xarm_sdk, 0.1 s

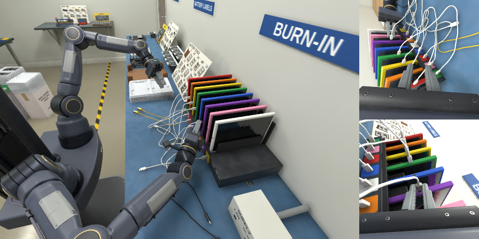R 644 -96 143, 57 80 18, 0 -22 98, 12. L 539 188 199, 36 -70 -62, -28 55 -79, 24. Base. Camera 432 -585 607, 20 74 -64, 97 -24 1
right.set_servo_cartesian([643.5, -95.8, 143.0, 79.6, -7.1, 145.9])
right.set_gripper_position(96)
left.set_servo_cartesian([538.8, 188.3, 199.2, -128.0, 0.1, -153.1])
left.set_gripper_position(184)
base.move(0.0, 0.0, 0.0)

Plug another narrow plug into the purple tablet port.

right.set_servo_cartesian([645.5, -95.7, 142.5, 79.6, -7.1, 145.9])
right.set_gripper_position(59)
left.set_servo_cartesian([538.7, 188.2, 199.2, -128.0, 0.1, -153.1])
base.move(-0.1, 0.1, 0.0)
